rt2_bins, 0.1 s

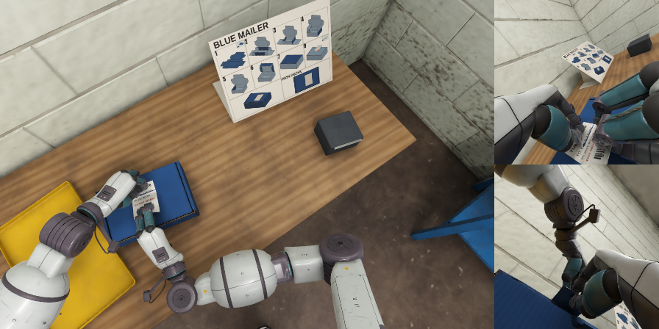R 671 44 113, 91 -2 -41, 41 0 91, 0, tips 22 51 152, 29 66 154, 6 65 154. L 754 43 104, 22 -22 -95, -65 70 -31, 0, tips 21 -55 152, 32 -65 154, 6 -61 153. Base. Camera 406 -161 978, 30 -13 -94, -41 -91 0

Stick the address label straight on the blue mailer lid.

0 128 128 129 128 128 128 255 128 122 130 128 132 129 128 131 129 128 128 128 128 128 128 254 128 128 128 128 128 128 128 128 128 128 128 128
